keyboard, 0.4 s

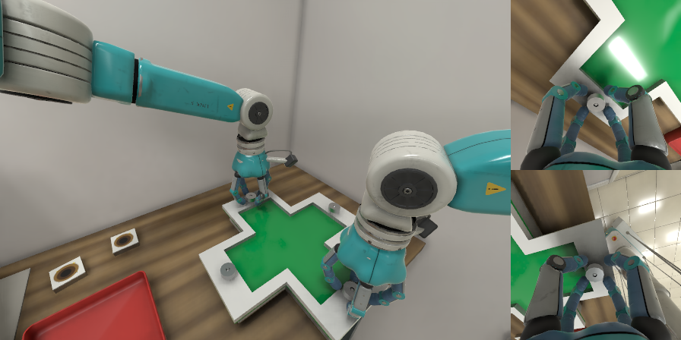R 151 327 182, 0 100 0, -44 0 -90, 36, tips 0 -25 123, 25 0 123, 0 25 123, -24 0 123. L -9 327 413, 0 100 0, 58 0 -82, 36, tips 0 24 123, 25 0 123, 0 -25 123, -25 0 123. Base. Head 22 31. Camera 397, 0 52 85, 100 0 0

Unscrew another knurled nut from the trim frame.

R> r1 x9 thumb 0 4 0 index -4 0 0 middle 0 -5 0 ring 4 0 0 L> a1 x9 thumb 0 -5 1 index -5 0 0 middle 0 4 0 ring 6 0 0
